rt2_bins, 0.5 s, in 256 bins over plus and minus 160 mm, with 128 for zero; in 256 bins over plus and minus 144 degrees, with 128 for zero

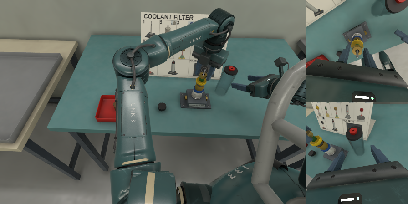R 533 -129 987, 71 43 -56, 52 -85 1, 80. L 527 41 1024, 0 0 -100, -62 -78 0, 40. Base. Camera 34 207 1483, 60 4 -80, 6 -100 0

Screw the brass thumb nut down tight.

0 128 128 128 128 128 128 70 128 128 128 128 128 181 163 128 128 128
